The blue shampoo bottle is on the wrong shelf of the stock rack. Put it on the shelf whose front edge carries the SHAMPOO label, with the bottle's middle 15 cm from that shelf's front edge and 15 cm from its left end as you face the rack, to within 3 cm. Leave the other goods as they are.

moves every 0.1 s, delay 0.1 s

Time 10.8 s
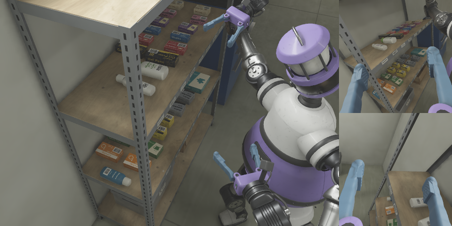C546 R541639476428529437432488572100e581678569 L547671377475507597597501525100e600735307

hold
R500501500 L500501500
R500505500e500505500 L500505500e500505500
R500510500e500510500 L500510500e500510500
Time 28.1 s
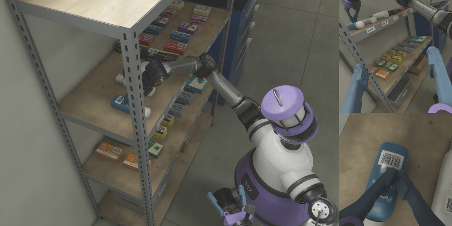C546 R455713476440578517538509592000e538703519 L548730377475507597597501525100e600794307

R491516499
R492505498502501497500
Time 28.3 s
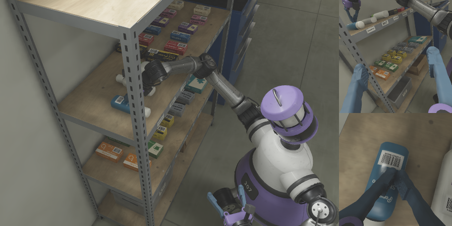C546 R455713476441579517538508592000e537703518 L548730377475507597597501525100e600794307

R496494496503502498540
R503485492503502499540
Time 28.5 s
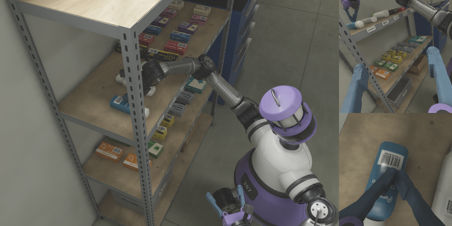C546 R453712475443580519539506592000e537703516 L547730377475507597597501525100e600794307

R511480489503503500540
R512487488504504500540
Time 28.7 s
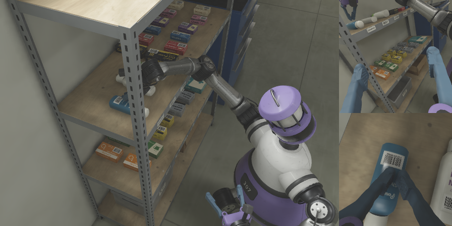C546 R454708473444580521540504591014e537701512 L547730377475507597597501525100e600794307

R510495489504504500540
R506499493502502500540
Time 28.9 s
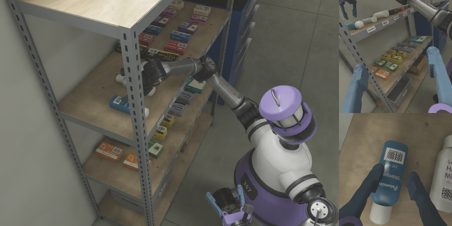C546 R457706471445579526543501590040e538699508 L547730377475507597597501525100e600794307

R503500497501501500540
R500501500500500500529
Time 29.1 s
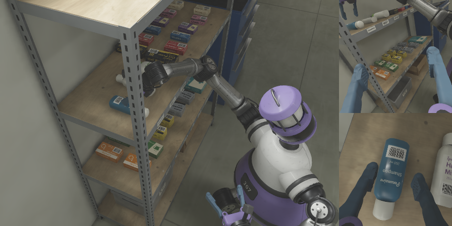C546 R458706469445579527544500590072e538698507 L547730377475507597597501525100e600794307

hold
R500501500
